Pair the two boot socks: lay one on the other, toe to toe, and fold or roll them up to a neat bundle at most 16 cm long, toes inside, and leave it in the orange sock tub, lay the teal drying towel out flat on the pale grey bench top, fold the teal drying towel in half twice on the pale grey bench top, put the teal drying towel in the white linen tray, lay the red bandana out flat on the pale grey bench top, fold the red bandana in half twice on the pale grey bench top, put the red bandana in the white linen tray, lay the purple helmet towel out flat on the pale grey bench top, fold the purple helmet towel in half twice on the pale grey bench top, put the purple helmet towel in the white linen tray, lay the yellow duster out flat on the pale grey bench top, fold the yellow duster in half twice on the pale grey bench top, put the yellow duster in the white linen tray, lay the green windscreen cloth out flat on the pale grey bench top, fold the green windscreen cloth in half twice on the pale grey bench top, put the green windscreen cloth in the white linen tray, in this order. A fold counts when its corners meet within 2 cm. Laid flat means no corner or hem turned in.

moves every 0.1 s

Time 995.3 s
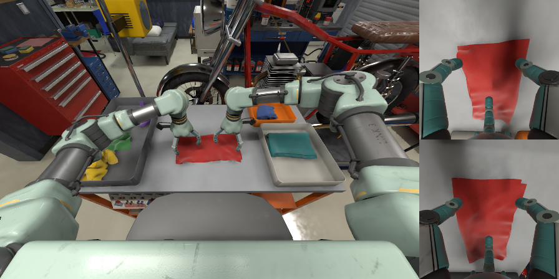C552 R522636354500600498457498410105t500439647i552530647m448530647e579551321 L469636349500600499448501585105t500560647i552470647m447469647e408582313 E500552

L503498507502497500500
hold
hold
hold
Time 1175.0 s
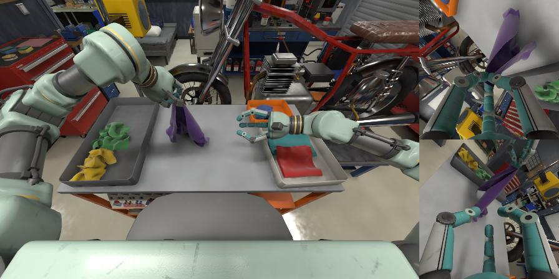C552 R527593336409531529520471593037t500474646i523513647m477513647e632572272 L466572355518578560479562425000t500505644i507496646m491494648e393556312 E500552

L501448497504519513500
L501448497505519513500m505504496
L502448497505520513500e509469503
L502448496506520513500m506504496e510471503
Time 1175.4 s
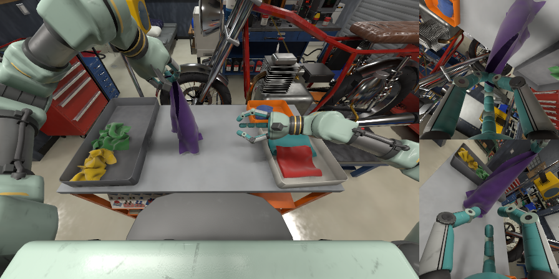C552 R527593336409531529520471593037t500474646i523513647m477513647e632572272 L467555354520578560454561435000t500505644i507496646m491494647e395543313 E500552

L501449496506520513500e511473502
L501448497506519512500e511472501
L501449497506519512500e512473501
L502451498506519512500e513474501
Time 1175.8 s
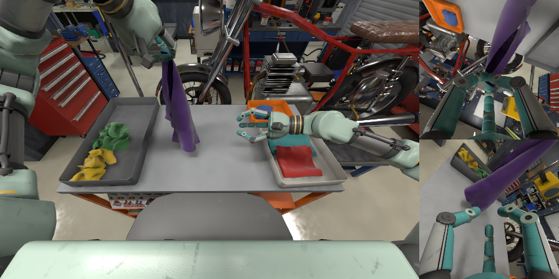C552 R526593336409531529520471593037t500474646i523513647m477513647e632572272 L468541354522577560435557449000t500505644i507496646m491494647e398533313 E500552

L501457498505516511500e512478501
L501467498504512508500
L500480498502507505500
L499489498
